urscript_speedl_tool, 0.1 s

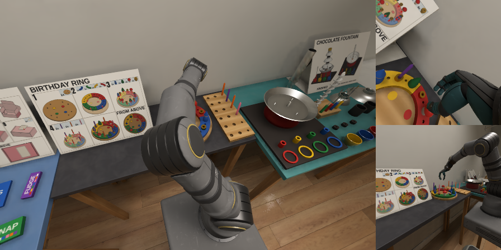R -16 451 545, 6 100 6, -36 -3 93, 26, tips 13 20 104, 18 59 105, 3 59 105. Base. Camera 616, 0 78 63, 100 0 0

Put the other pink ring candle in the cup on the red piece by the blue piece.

speedl(in_tool([-0.217, -0.062, 0.026, 0.01, 0.06, 0.30]), a=5)
rq_move(173)
set_thumb([0.000, 0.000, 0.000])
set_index([0.000, 0.000, 0.000])
set_middle([0.000, 0.000, 0.000])
set_base([0.000, 0.000, 0.00])
